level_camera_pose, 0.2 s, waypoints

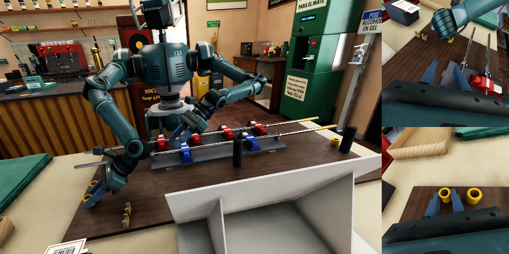R -339 404 391, -74 57 -35, -42 0 91, 26. L -79 305 538, -74 58 -35, -42 0 91, 41. Base. Camera 438, -3 43 90, 100 7 0
R415601348426557465458500591026 L480576385426558465458500591041 B500500500

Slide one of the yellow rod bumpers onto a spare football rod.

R415599348426557465458500591000
